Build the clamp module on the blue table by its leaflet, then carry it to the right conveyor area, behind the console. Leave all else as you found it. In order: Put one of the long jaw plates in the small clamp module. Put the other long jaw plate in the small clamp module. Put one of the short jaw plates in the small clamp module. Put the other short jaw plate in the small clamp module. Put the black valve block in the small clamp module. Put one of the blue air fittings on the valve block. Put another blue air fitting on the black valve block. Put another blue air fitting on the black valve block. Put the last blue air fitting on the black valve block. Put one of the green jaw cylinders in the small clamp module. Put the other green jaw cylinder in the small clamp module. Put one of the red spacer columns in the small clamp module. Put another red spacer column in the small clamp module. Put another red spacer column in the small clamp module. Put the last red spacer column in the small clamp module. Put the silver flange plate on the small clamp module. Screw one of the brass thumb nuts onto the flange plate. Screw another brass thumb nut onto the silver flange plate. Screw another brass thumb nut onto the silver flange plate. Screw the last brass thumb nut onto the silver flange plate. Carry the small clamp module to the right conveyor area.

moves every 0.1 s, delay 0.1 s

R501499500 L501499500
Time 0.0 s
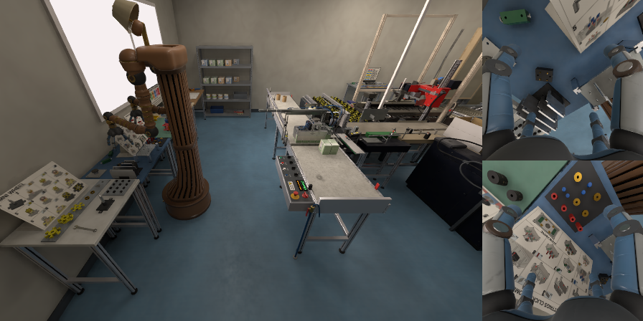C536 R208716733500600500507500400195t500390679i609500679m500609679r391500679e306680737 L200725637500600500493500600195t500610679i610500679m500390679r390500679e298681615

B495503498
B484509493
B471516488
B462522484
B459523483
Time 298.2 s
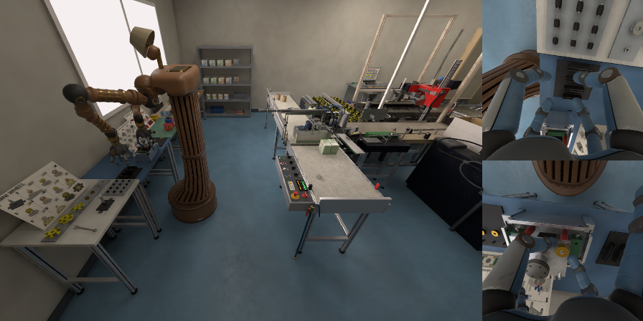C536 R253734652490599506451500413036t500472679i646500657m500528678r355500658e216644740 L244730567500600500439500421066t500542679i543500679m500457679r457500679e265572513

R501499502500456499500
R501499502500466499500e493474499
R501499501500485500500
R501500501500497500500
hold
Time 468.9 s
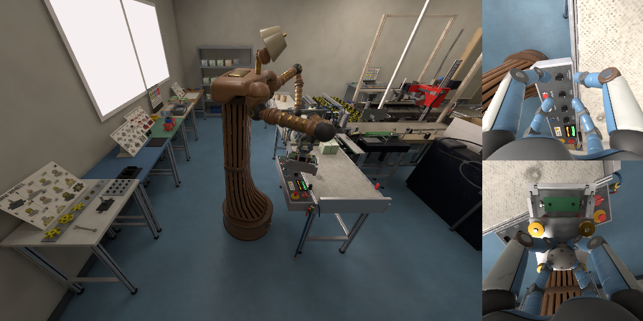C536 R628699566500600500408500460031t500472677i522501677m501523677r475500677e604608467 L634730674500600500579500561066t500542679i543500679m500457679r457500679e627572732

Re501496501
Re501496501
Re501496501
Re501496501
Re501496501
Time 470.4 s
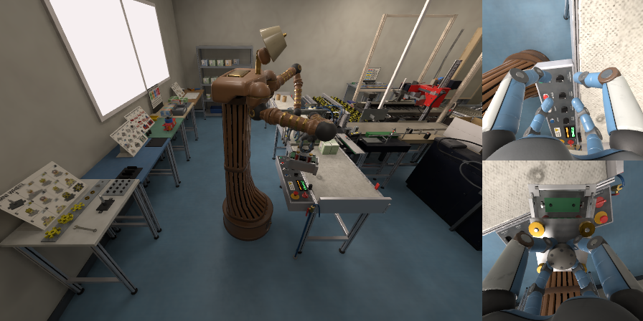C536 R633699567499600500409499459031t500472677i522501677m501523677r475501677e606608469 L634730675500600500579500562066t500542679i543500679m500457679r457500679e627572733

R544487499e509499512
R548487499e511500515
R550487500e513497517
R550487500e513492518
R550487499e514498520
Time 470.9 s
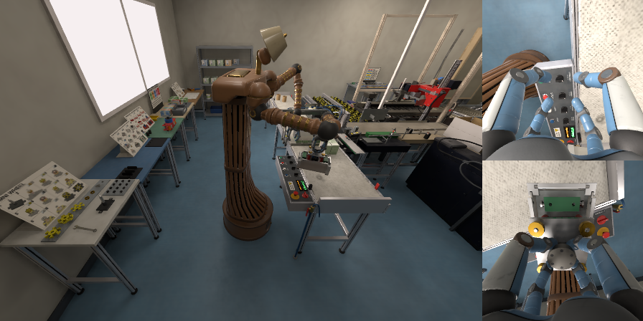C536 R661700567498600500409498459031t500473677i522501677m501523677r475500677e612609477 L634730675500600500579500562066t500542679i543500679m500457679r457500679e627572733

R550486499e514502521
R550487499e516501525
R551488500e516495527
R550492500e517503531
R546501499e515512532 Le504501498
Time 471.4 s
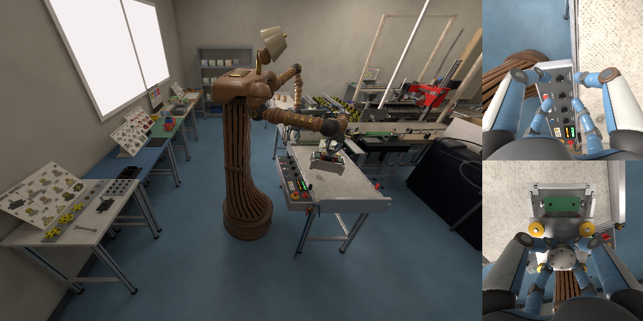C536 R690701567498600500409498459031t500473677i522501677m501523677r475500677e620612491 L634730675500600500579500562066t500542679i543500679m500457679r457500679e627572733

R540513499e513510530
R529525499e511515528
R518531499e507522524
R507534499e503523517
R500531499e501521513
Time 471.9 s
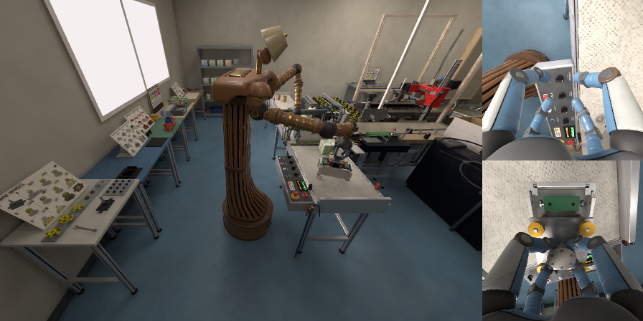C536 R705722567499600500409499459031t500473677i522501677m501523677r475500677e625625504 L634730675500600500579500562066t500542679i543500679m500457679r457500679e626573734

R498521499500500498500e500515509
R498510499e501509508
R498498499e501503505
R498489499e501503506
Re501502506
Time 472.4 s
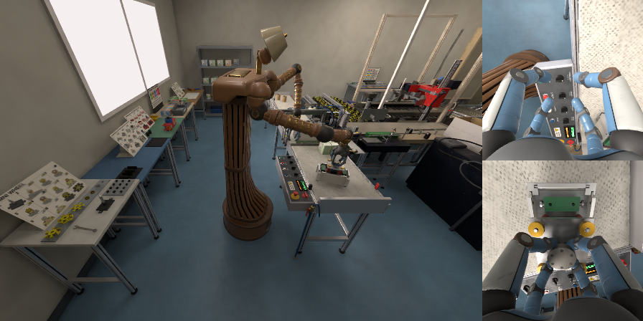C536 R705734567500600500409500459031t500473677i522501677m501523677r475500677e625631506 L634730675500600500579500562066t500542679i543500679m500457679r457500679e626572734

hold
hold
hold
R498489500
R498491500
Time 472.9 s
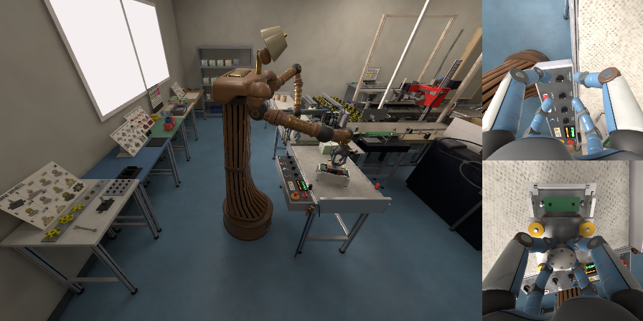C536 R705734567500600500409500459031t500473677i522501677m501523677r475500677e625631506 L634730675500600500579500562066t500542679i543500679m500457679r457500679e626573734

R497493499
R497492499
R498492499
R498491499
R498491500
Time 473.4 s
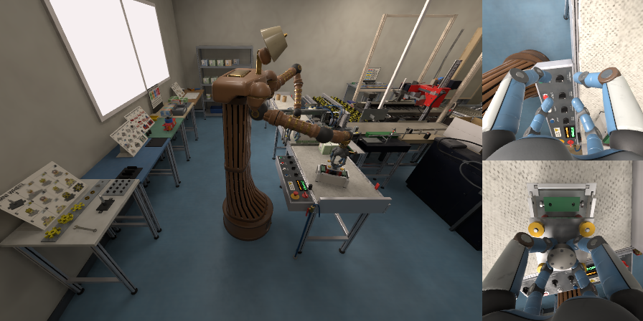C536 R705738566500600500409500459031t500473677i522501677m501523677r475500677e624633507 L634730675500600500579500562066t500542679i543500679m500457679r457500679e626573734

R498492500
R498492500
R497492499
R496494499
R496496500
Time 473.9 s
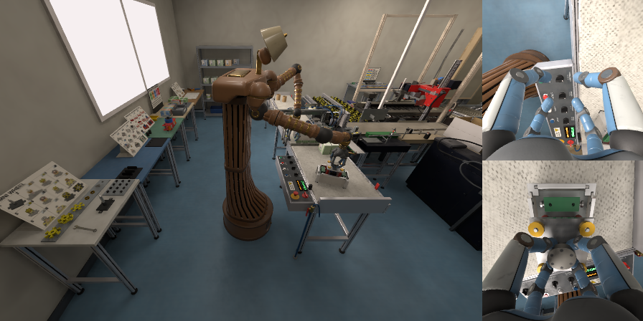C536 R706739567500600500409500459031t500472677i522500677m501523677r475500677e624634508 L634730675500600500579500562066t500542679i543500679m500457679r457500679e627573734

R496498500
R496500500
R496503500
R497488499
hold
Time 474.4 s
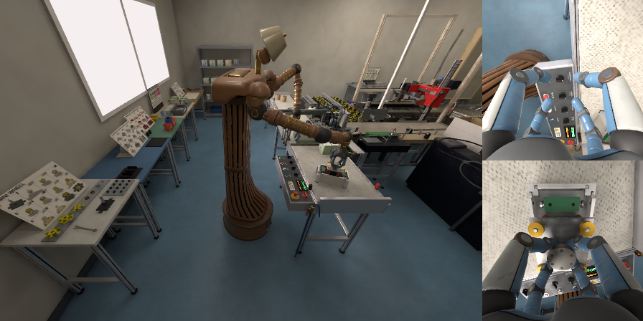C536 R705739567499600500409499459030t500472677i522500677m501523677r475500677e624635509 L634730675500600500579500562066t500542679i543500679m500457679r457500679e627573733

hold
R497488500
hold
hold
hold
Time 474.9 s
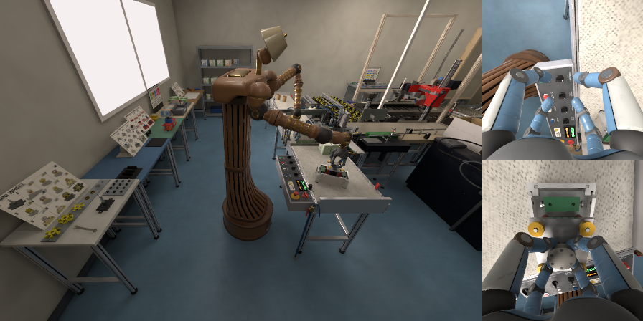C536 R705739567499600500409499459031t500472677i522500677m501523677r475500677e624635508 L634730675500600500579500562066t500542679i543500679m500457679r457500679e626572734

R497487499
hold
hold
hold
R498498499500500500500t500518490i473500483m499472483r528500483
Rt500507497i489500495m500489495r511500495
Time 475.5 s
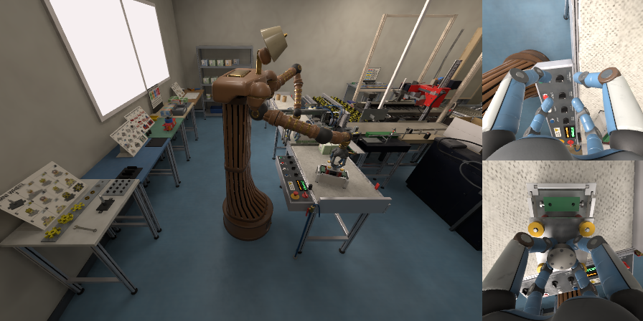C536 R705739567499600500409499459030t500472677i522500677m501523677r475500677e624635509 L634730675500600500579500562066t500542679i543500679m500457679r457500679e626572734

Rt500499500i500500501m500500501r500499500
R497498499t500499500i501500500m500501500r499500500
Rt500499499i501500499m500501499r499500499
Rt500499499i501500498m500502498r499500499
Rt500496499i505500499m500506499r495500499
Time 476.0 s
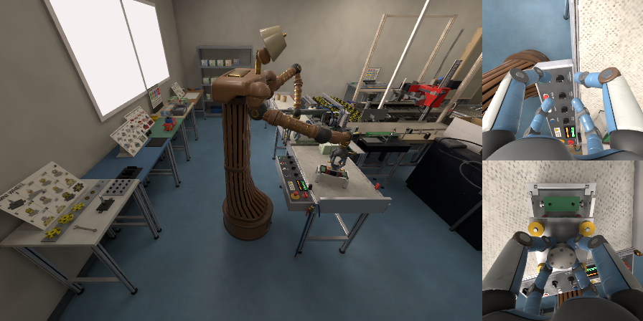C536 R705739567499600500409499459036t500469677i525500678m501525678r472500677e624635509 L634730675500600500579500562066t500542679i543500679m500457679r457500679e627573733

Rt500487501i517500501m499517501r486500501
Rt500486501i520500501m499517501r484500501
Rt500492501i513500501m499511501r490500501
Rt500500501i505500501m500505501r497500501
R498498500t500502501i504500502m500505502r497500501
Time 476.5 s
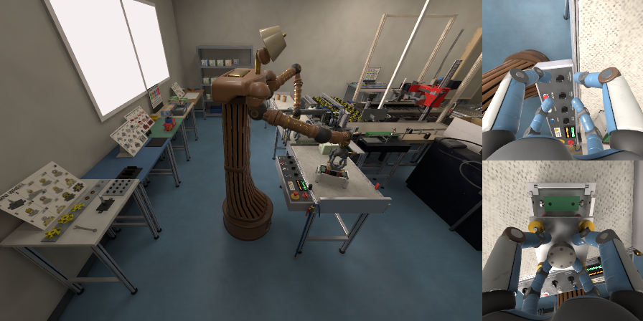C536 R705738567500600500409499459062t500457678i539500677m500539677r460500677e624635509 L634730675500600500579500562066t500542679i543500679m500457679r457500679e627573733

R498494500t500502501i505499503m499505503r497500502
R497492499500500499500i505499502m499505502
R497489499i501500501m499502501r500500501
R498484499i499500500m500499500r501500500
R498477500
